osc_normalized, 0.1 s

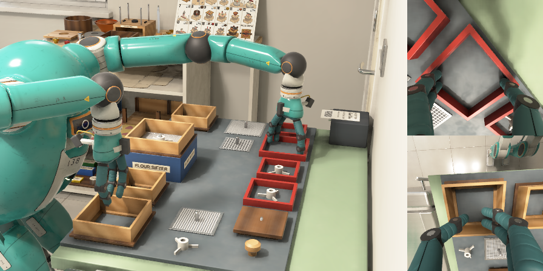R 369 -319 92, 0 0 -100, 0 100 0, 22, tips 0 -20 145, 12 19 147, -12 19 146. L 688 202 31, 1 -1 -100, 71 -71 1, 106, tips 0 55 150, 12 -68 147, -12 -69 147. Base. Camera 832 -1354 688, -23 90 -38, 97 25 1

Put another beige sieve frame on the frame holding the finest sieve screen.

[0.000, 0.000, 0.000, 0.000, 0.000, 0.000, 0.65, 0.000, 0.000, 0.000, 0.000, 0.000, 0.000, 0.000, 0.000, 0.000, -0.005, -0.004, 0.043, 0.000, 0.000, 0.000, -1.00, 0.000, 0.013, -0.006, 0.000, 0.000, 0.000, 0.000, 0.000, 0.000, 0.000, 0.000, 0.000]
